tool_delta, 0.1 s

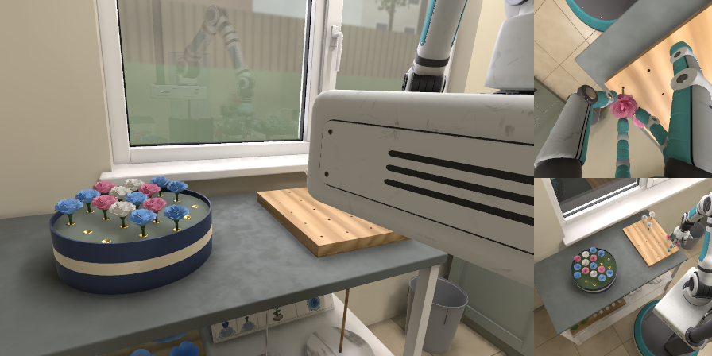R 332 229 715, -4 100 3, -38 -4 92, 39, tips 0 -27 147, 97 -31 141, 17 23 147, -16 22 146, -104 -34 137. Base. Camera 347, 1 28 96, 100 -3 0

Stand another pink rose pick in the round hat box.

R504500468500500500485t500505498i500500500m497494497r503497498l499500500
